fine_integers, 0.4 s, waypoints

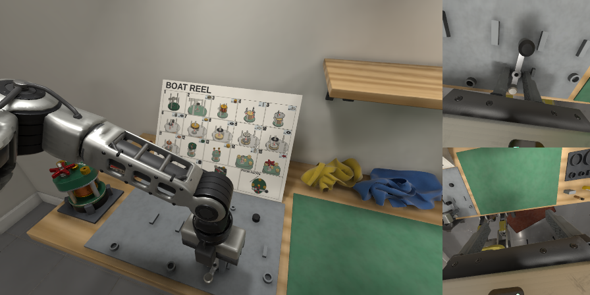R 370 -330 362, 0 0 -100, 0 -100 0, 110. L 347 86 13, 0 0 -100, -16 -99 0, 27. Base. Head 13 36. Camera 125 20 480, 79 18 -58, 23 -97 0
36983,-33006,36246,31416,1,2,11000,34676,8631,1257,31303,-2444,-8,2687,0,0,0,2286,6212

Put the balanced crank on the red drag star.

36994,-33006,36268,31418,2,-1,11000,34679,8612,1000,31308,-2436,2,9,-10,4,1,2283,6208
